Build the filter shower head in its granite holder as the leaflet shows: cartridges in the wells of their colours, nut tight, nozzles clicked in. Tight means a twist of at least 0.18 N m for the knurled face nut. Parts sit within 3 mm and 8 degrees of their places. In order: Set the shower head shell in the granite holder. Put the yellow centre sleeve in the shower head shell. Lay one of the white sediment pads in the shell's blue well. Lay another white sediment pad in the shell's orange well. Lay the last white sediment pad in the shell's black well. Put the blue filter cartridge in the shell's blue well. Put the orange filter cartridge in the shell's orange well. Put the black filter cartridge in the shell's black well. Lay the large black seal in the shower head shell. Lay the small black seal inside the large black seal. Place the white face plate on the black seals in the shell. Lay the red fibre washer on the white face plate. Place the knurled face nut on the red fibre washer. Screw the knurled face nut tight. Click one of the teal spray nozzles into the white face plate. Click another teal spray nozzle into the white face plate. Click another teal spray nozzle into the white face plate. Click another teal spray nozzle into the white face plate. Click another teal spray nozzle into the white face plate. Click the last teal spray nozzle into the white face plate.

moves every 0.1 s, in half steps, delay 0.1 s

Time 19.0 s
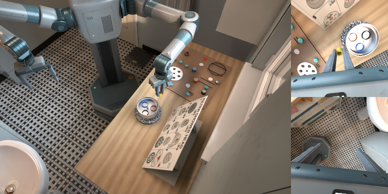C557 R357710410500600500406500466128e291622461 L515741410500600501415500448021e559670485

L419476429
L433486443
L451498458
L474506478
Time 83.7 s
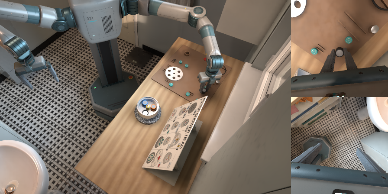C557 R357710410500600500406500466128e291622461 L590759430500600500598500520030e576679513

L473462493
hold
hold
hold
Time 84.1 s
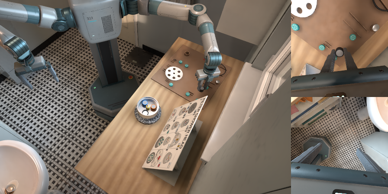C557 R357710410500600500406500466128e291622461 L586752428500600500598500520030e576675512

hold
L479492496500502500500
L455486492500504500500
L425478485500508500500
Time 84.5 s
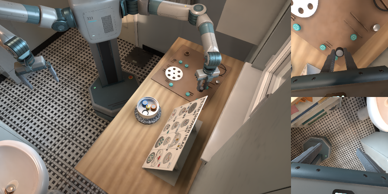C557 R357710410500600500406500466128e291622461 L584752427499600500598501519030e576675512

L405474483500512500500
L389470479500516500500
L384468476500520500500
L381468473500522500500
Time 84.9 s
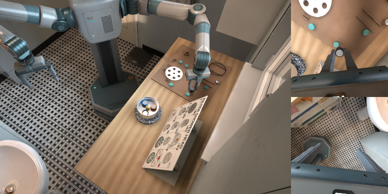C557 R357710410500600500406500466128e291622461 L567748424500600500599500512030e574673510

L382468472501524501500e471476449
L384468467500526503500
L385468463500528503500
L388468458500530500500
